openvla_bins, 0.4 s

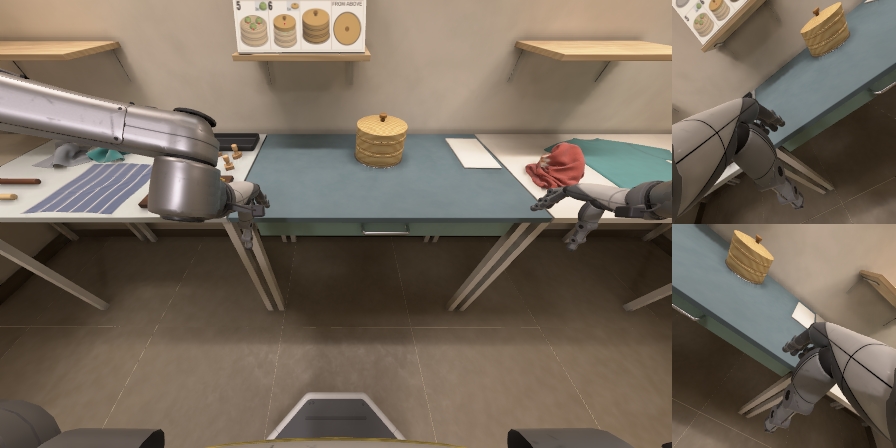R 517 1 533, -1 62 78, 0 -78 62, 104, tips 9 -10 133, 24 109 136, 6 112 135, -12 113 131. L -186 -3 531, 0 61 79, 0 79 -61, 104, tips 9 10 133, 25 -112 135, 7 -113 135, -12 -113 131. Base. Head 0 46. Camera 1304, 0 -69 -72

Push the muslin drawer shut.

done
